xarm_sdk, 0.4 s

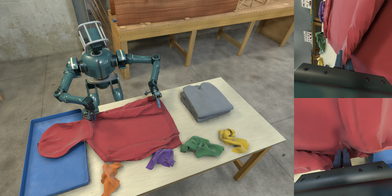R 537 -136 848, -9 0 -100, 0 -100 0, 4. L 587 398 853, 85 0 -53, -53 0 -85, 5. Base. Camera 1502 -20 1938, -68 23 -70, 32 95 0
right.set_servo_cartesian([536.7, -135.9, 847.5, -179.9, 5.0, 0.1])
right.set_gripper_position(34)
left.set_servo_cartesian([586.8, 397.8, 852.8, -122.2, -0.3, -89.9])
left.set_gripper_position(38)
base.move(0.0, 0.0, 0.0)

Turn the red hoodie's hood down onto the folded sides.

right.set_servo_cartesian([537.4, -136.2, 845.6, -180.0, 5.0, 0.1])
right.set_gripper_position(0)
left.set_servo_cartesian([650.3, 389.9, 871.6, -121.8, 0.2, -89.8])
left.set_gripper_position(0)
base.move(0.1, 0.1, 0.0)
